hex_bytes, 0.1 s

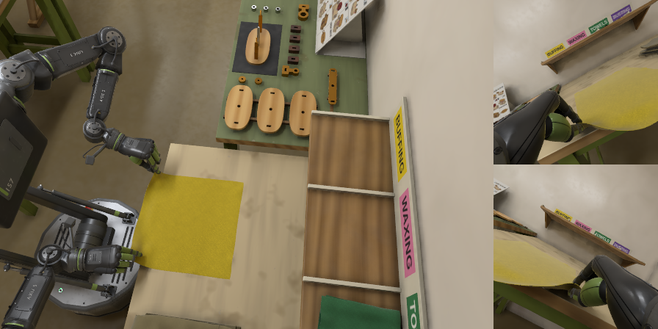R -328 1111 298, 66 74 13, 75 -66 -9, 0, tips 14 40 125, 16 52 126, 7 44 63, -10 41 57, -22 42 51. L -298 1100 572, 43 86 -26, -87 47 10, 0, tips 15 -40 125, 18 -51 125, 7 -45 63, -10 -43 56, -22 -42 51. Base. Camera 1145, 0 88 47, 100 1 0

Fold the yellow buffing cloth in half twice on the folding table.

80B8447CF8B880382BFFF80080080080080080080080080080880D7F880080080080E7DE7C37A27FE7EEFFF800800800800800800800800800800800800800800800800800800
